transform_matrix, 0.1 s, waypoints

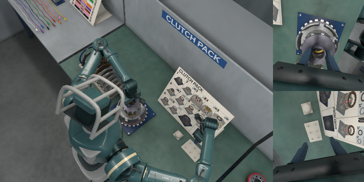R 488 -299 1021, 0 -1 -100, 100 7 0, 68. L 300 104 1014, 0 0 -100, -100 -4 0, 42. Base. Camera -36 -442 2328, 27 40 -88, 82 -58 -1
right matrix: -0.067 0.998 0.000 0.488 0.998 0.067 -0.009 -0.299 -0.009 0.000 -1.000 1.021; gripper: 0.068
left matrix: 0.041 -0.999 -0.005 0.300 -0.999 -0.041 -0.001 0.104 0.000 0.005 -1.000 1.014; gripper: 0.042
base: 0.000 0.000 0.000

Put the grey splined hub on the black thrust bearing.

right matrix: -0.068 0.998 -0.001 0.488 0.998 0.068 0.000 -0.300 0.000 -0.001 -1.000 1.021
left matrix: 0.039 -0.999 -0.004 0.301 -0.999 -0.039 0.004 0.111 -0.004 0.004 -1.000 1.016; gripper: 0.033
